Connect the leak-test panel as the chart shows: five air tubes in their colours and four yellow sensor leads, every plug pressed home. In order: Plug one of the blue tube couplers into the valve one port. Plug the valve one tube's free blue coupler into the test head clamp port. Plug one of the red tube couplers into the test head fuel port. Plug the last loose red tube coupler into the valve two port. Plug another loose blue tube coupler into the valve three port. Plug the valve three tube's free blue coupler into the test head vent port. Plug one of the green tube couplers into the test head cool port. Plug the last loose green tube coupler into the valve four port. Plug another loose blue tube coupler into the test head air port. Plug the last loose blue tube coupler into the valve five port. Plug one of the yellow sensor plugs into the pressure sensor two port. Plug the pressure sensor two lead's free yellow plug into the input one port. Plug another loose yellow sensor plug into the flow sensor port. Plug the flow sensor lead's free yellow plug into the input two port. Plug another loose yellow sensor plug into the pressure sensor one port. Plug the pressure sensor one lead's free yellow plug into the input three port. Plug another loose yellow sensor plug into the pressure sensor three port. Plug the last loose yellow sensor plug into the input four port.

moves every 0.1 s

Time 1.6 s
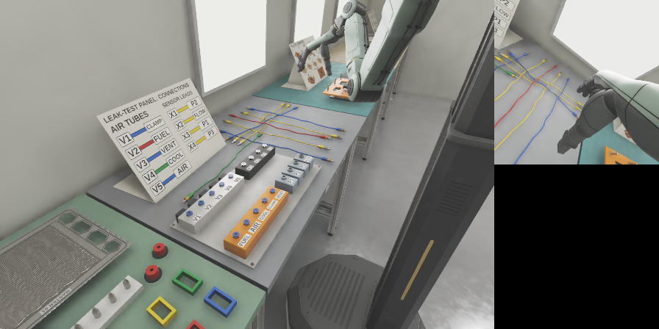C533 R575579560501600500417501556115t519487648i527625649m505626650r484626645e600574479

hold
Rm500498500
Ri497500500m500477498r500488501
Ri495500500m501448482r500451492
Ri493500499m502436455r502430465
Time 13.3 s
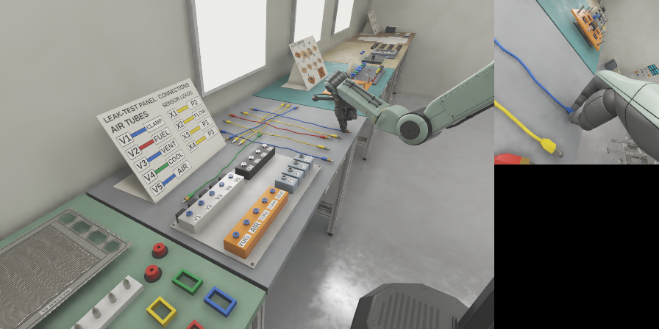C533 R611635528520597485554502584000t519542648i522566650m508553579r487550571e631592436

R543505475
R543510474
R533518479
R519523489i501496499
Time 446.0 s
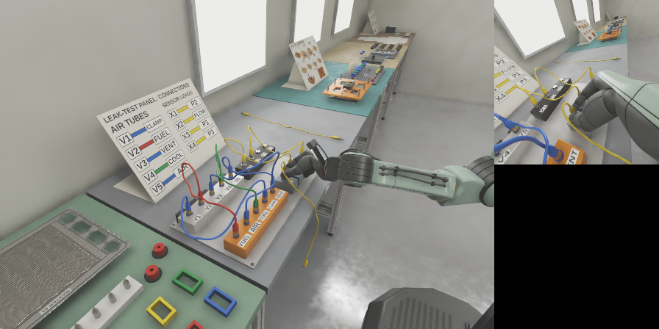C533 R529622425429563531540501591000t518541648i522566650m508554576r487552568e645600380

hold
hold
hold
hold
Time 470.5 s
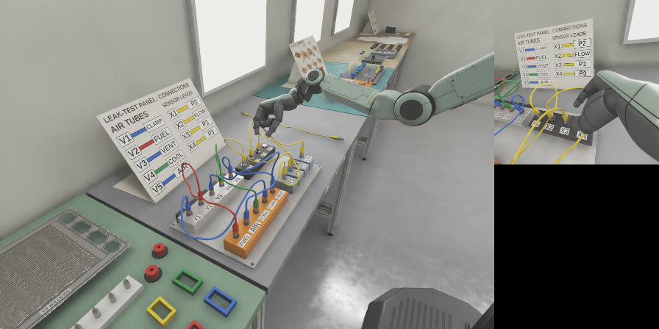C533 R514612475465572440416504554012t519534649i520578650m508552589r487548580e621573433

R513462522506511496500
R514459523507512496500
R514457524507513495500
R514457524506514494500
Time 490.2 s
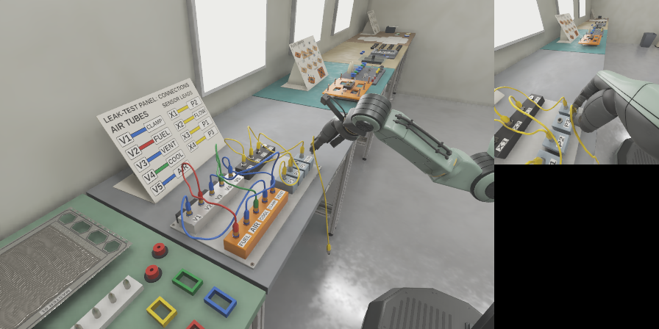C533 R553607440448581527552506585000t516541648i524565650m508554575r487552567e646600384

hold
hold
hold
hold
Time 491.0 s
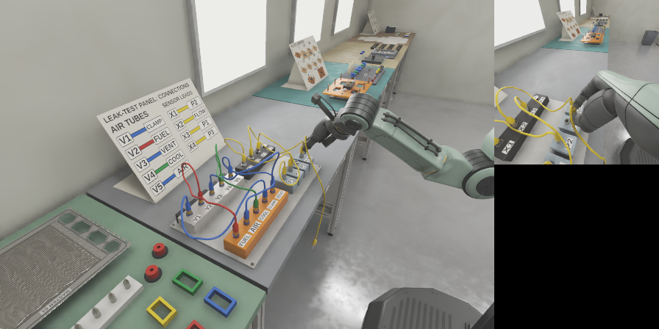C533 R546609444447581525552508585000t516541647i524565650m508554575r487552567e641599386

R481514512499500501500
R489516506
R497517502
R500511501
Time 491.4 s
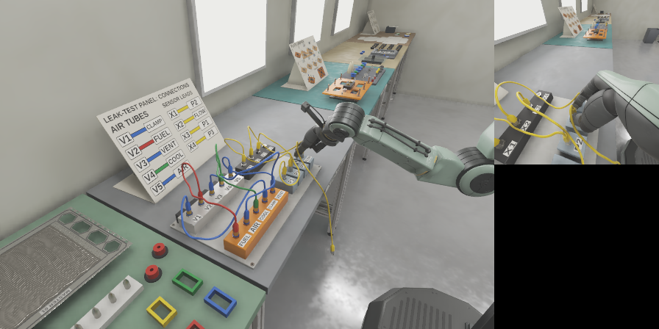C533 R542616447447581525552508585000t516541647i524565650m508554575r487552567e639598387

hold
hold
hold
hold
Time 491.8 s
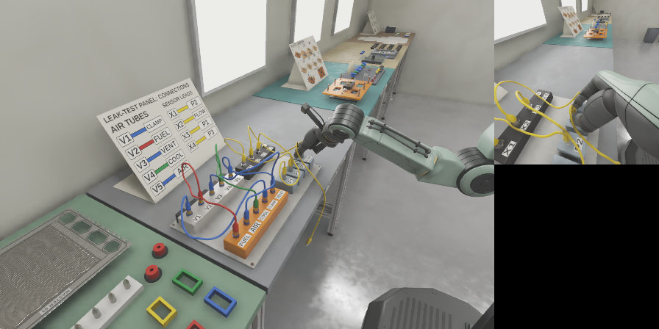C533 R542617447446581525552508585000t516541647i524565650m508554575r487552567e639598387

hold
hold
R500501500
R500503500
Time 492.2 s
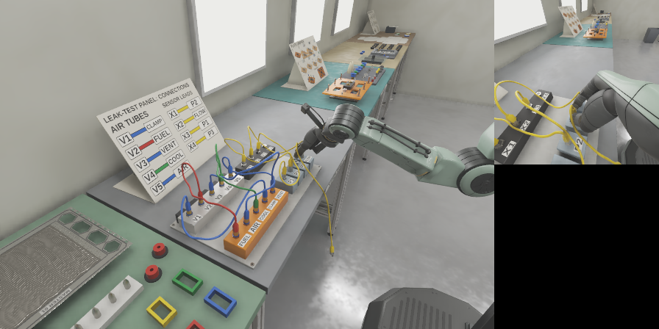C533 R542617447446581525552508585000t516541647i524565650m508554575r487552567e639598387

R500505500
R500505500
R500505500
R499505500
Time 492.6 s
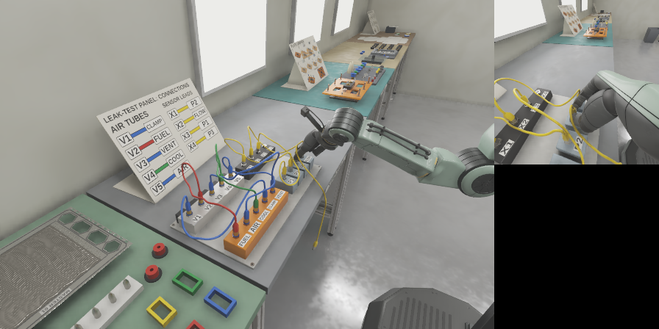C533 R542619447446581525552508585000t516541648i524565650m508554575r487552567e640599387

R500505500
R500506501
R500507501
hold
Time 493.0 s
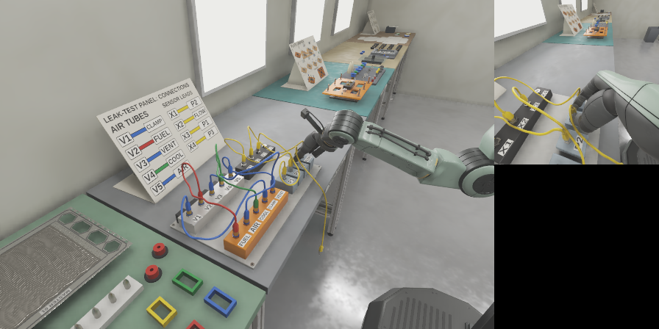C533 R542620447446580525552509585000t517541648i524565650m508554575r487552567e640599387

R500500500
hold
R499500501
hold
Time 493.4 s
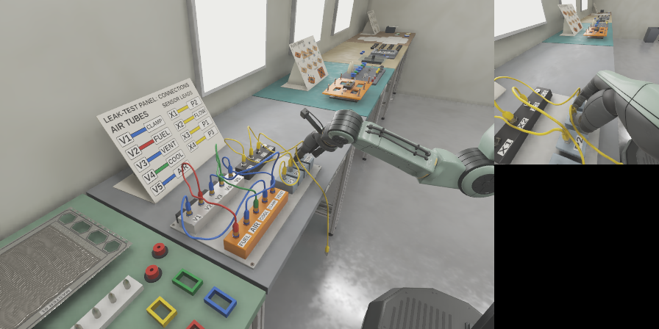C533 R542620447446581525552509585000t516541648i524565650m508554575r487552567e640599387

hold
hold
R500503500
R500507500
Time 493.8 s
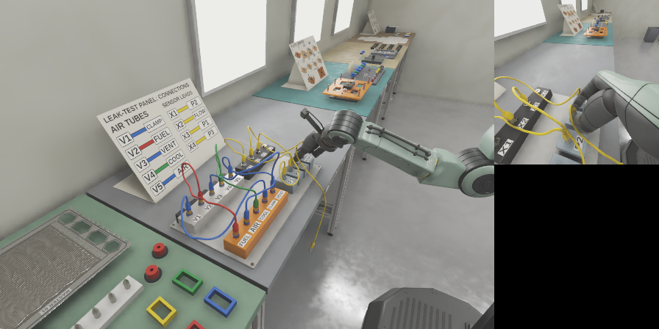C533 R542620447446580525552509585000t516541648i524565650m508554575r487552567e640599387

R500510501
R500512501
hold
hold
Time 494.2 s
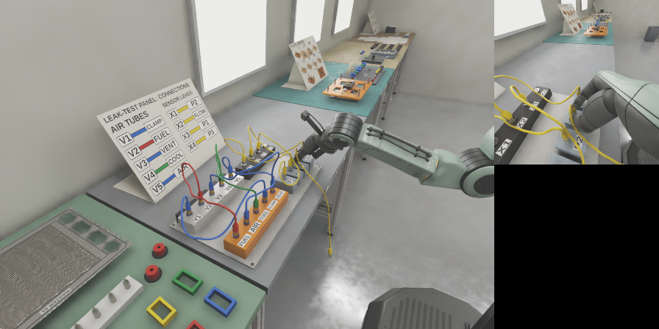C533 R542622447446580525552509585000t517541648i524565650m508554575r487552567e641599386

R499505500
R499502500
R499500501
R499498501
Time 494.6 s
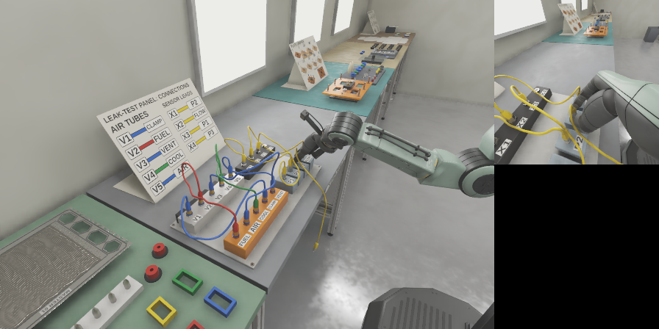C533 R542622447446581525552509585000t516541648i524565650m508554575r487552567e641599387

R500497500
hold
hold
hold
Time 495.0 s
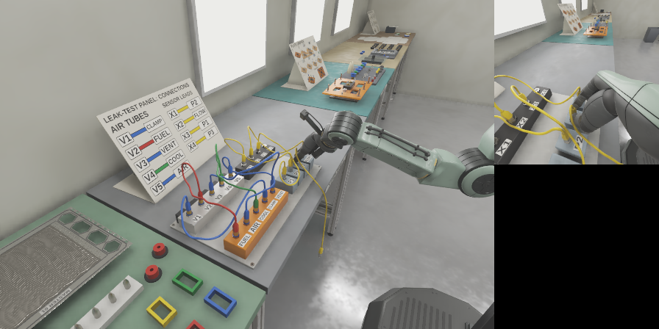C533 R542621447447581525552509585000t516541648i524565650m508554575r487552567e640599387

hold
hold
hold
hold
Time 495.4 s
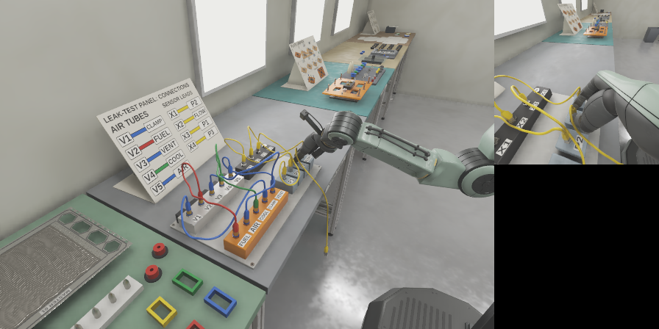C533 R542621447447581525552509585000t516541647i523565650m508554575r487552567e640599387

hold
hold
hold
hold
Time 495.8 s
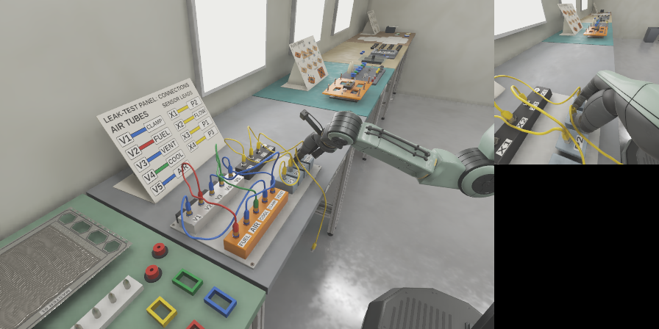C533 R542621447447581525552509585000t516541647i523565650m508554575r487552567e640599387

hold
hold
hold
hold
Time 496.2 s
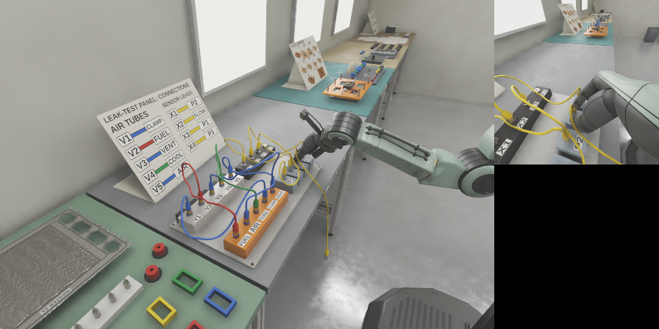C533 R542621447447581525552509585000t516541647i523565650m508554575r487552567e640599387

hold
hold
hold
hold
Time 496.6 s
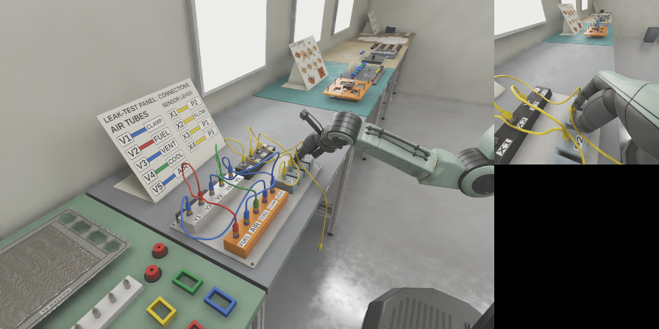C533 R542621447447581525552509585000t516541647i523565650m508554575r487552567e640599387

hold
hold
hold
hold
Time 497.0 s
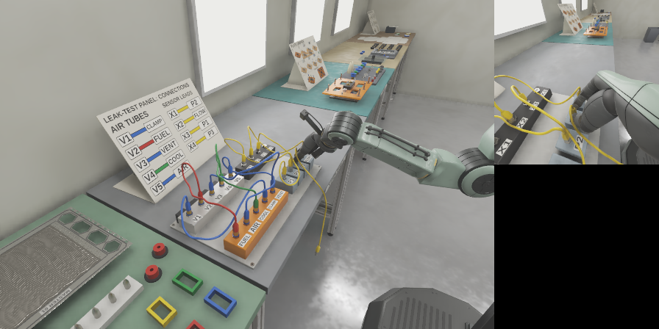C533 R542621447447581525552509585000t516541647i523565650m508554575r487552567e640599387

hold
hold
hold
hold
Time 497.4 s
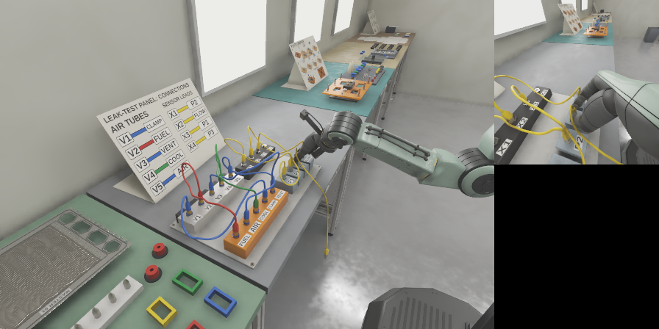C533 R542621447447581525552509585000t516541647i523565650m508554575r487552567e640599387

hold
hold
hold
hold
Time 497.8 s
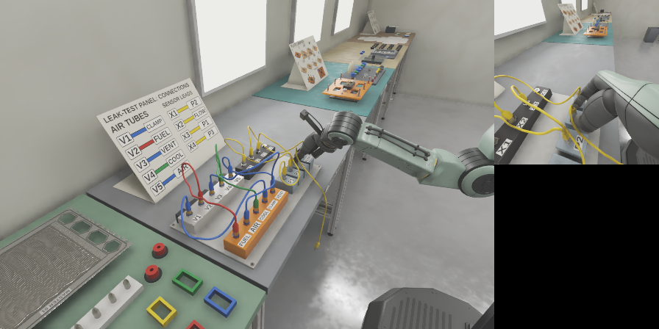C533 R542621447447581525552509585000t516541647i523565650m508554575r487552567e640599387

hold
hold
hold
hold
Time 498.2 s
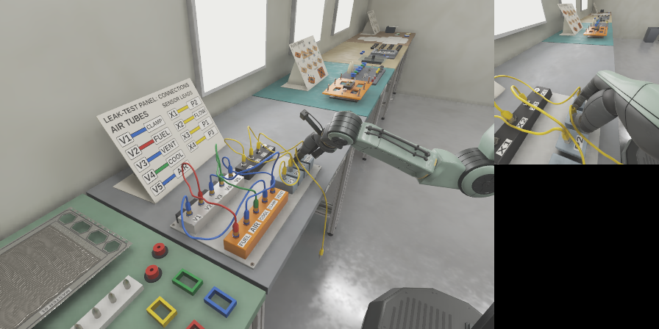C533 R542621447447581525552509585000t516541647i523565650m508554575r487552567e640599387

R500500500
hold
R501499500
hold
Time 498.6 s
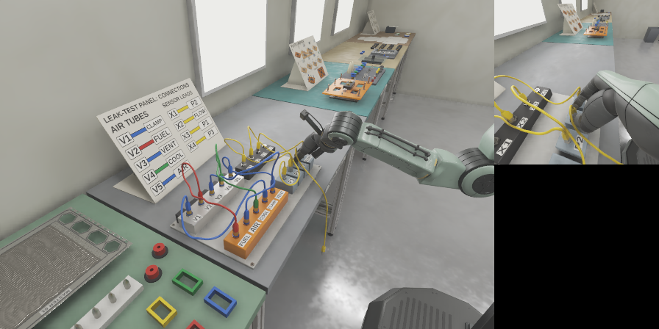C533 R542621447446581525552509585000t516541647i524565650m508554575r487552567e640599387

R500500500
hold
hold
hold
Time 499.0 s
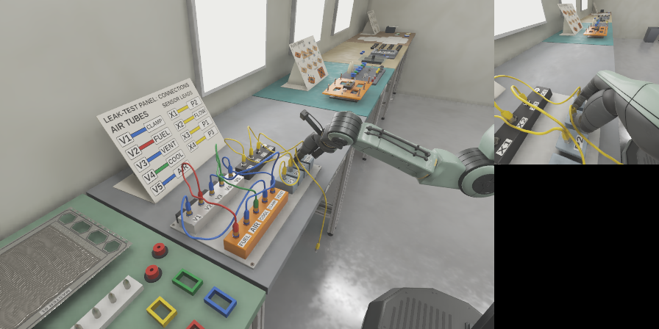C533 R542621447446581525552509585000t516541647i524565650m508554575r487552567e640599387

hold
Rt506522493i503478490m500500502r500499501
Rt505509498i500494497m500499507r500498506
Rt504497501i499509500m500497509r500497509
